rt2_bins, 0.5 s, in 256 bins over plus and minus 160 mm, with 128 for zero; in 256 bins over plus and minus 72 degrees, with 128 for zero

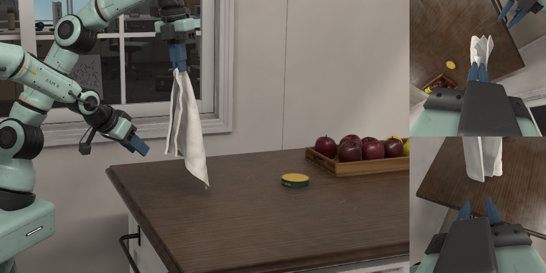R 310 254 160, 24 70 -67, 95 -32 0, 36. L 382 349 364, 10 5 -99, -99 6 -10, 5. Camera 1193 -1157 617, -43 87 -25, 90 44 1

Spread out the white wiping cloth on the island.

0 138 141 124 130 127 136 158 132 123 128 132 130 89 255
